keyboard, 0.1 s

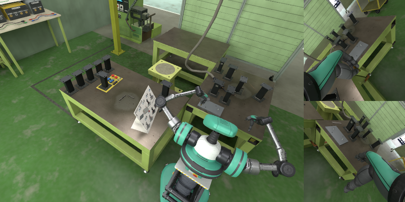R 883 1082 799, 0 100 0, 25 0 97, 96, tips 15 -12 123, 21 106 124, 4 106 125, -13 107 122, -28 104 102. L 534 1082 1035, 0 100 0, -81 0 -58, 0, tips 15 -41 124, 24 -54 126, 6 -54 125, -10 -42 57, -22 -42 51. Base. Camera 1414, 4 72 69, 100 -6 0

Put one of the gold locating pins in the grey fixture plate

B 15 0 -0.1
